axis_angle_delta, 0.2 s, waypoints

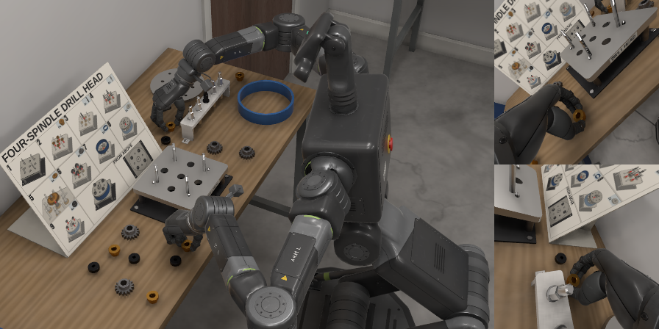R 549 -174 22, 0 0 -100, 79 61 0, 20, tips 14 29 124, 24 64 126, 6 63 125, -10 40 59, -21 40 53. L 371 246 23, 0 0 -100, -91 42 0, 20, tips 15 -31 124, 24 -65 125, 5 -66 125, -9 -40 59, -21 -39 54. Camera -45 1357 1391, 17 -71 -68, -97 -23 0

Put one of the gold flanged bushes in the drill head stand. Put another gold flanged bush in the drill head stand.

right position: 0.0 0.0 1.0; rotation: -0.66 0.20 0.73 0.6; gripper: 0.5; thumb: 0.2 1.6 -0.4; index: -0.2 -1.1 -0.3; middle: 0.0 -0.6 -0.2; ring: 0.0 0.1 -0.2; little: 0.0 0.1 -0.1
left position: 0.0 0.0 0.4; rotation: -0.08 0.03 1.00 0.6; gripper: 0.5; thumb: 0.2 -2.0 -0.7; index: -0.2 1.0 -0.3; middle: 0.0 0.9 -0.4; ring: 0.0 -0.1 -0.2; little: 0.0 -0.1 -0.1
